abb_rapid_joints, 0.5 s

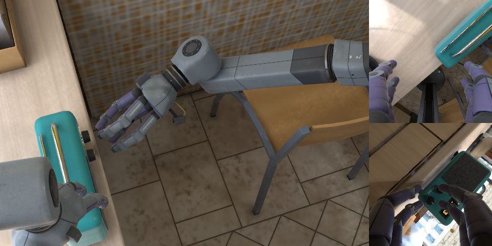R joints 73 71 -105 83 1 47 22, 706 -270 948, 40 86 -32, -50 50 71, 37, tips 22 -29 176, 22 28 176, -22 28 176, -22 -28 176. L joints 91 23 -73 76 -93 107 -37, 620 -3 1125, 0 0 -100, 0 -100 0, 151, tips 22 88 176, 22 -88 176, -22 -88 176, -22 88 176. Torso joints 641. Camera 388 82 1961, 16 -40 -90, -89 -44 4
T_ROB_R: MoveAbsJ [72.6,70.6,-104.8,83.0,0.7,47.4,22.1], vmax, fine, tool0;
T_ROB_R: g_MoveTo 37.4;
T_ROB_R: Set_thumb [22.1,-28.8,176.0];
T_ROB_R: Set_index [22.1,27.9,176.2];
T_ROB_R: Set_middle [-22.1,27.9,176.2];
T_ROB_R: Set_ring [-22.1,-27.9,176.2];
T_ROB_L: MoveAbsJ [91.1,22.9,-73.0,76.4,-93.2,107.2,-36.8], vmax, fine, tool0;
T_ROB_L: g_MoveTo 151.3;
T_ROB_L: Set_thumb [22.1,87.6,175.9];
T_ROB_L: Set_index [22.1,-87.7,175.8];
T_ROB_L: Set_middle [-22.1,-87.7,175.8];
T_ROB_L: Set_ring [-22.1,87.7,175.8];
Set_torso [640.8];

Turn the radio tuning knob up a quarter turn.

T_ROB_R: MoveAbsJ [75.5,67.1,-106.8,78.2,-4.2,51.4,27.3], vmax, fine, tool0;
T_ROB_R: g_MoveTo 38.0;
T_ROB_R: Set_thumb [22.1,-28.3,176.5];
T_ROB_R: Set_index [22.1,28.3,176.3];
T_ROB_R: Set_middle [-22.1,28.3,176.3];
T_ROB_R: Set_ring [-22.1,-28.3,176.3];
